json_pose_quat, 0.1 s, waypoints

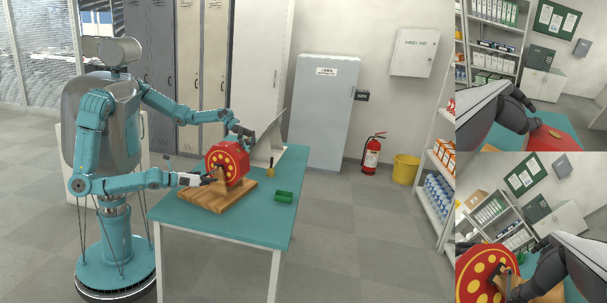R 506 -234 161, 57 79 -21, 81 -58 0, 54, tips 15 0 124, 15 94 125, 6 44 74. L 674 -91 248, 2 -82 -57, -100 -3 0, 5, tips 15 -32 125, 16 -61 125, 7 -44 75. Base. Camera 592 -1433 756, 0 93 -37, 100 2 4
{"right": {"position": [0.506, -0.234, 0.161], "rotation": [0.288, -0.693, -0.353, -0.559], "gripper": 0.054, "thumb": [0.015, 0.000, 0.124], "index": [0.015, 0.094, 0.125], "middle": [0.006, 0.044, 0.074]}, "left": {"position": [0.674, -0.091, 0.248], "rotation": [0.325, 0.635, -0.617, 0.332], "gripper": 0.005, "thumb": [0.015, -0.032, 0.125], "index": [0.016, -0.061, 0.125], "middle": [0.007, -0.044, 0.075]}, "base": [0.000, 0.000, 0.000]}

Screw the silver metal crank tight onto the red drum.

{"right": {"position": [0.506, -0.234, 0.160], "rotation": [0.291, -0.691, -0.357, -0.557], "gripper": 0.055, "thumb": [0.015, -0.001, 0.124], "index": [0.015, 0.094, 0.126]}, "left": {"position": [0.666, -0.088, 0.273], "rotation": [0.320, 0.640, -0.616, 0.330], "gripper": 0.012, "thumb": [0.005, -0.026, 0.125]}}
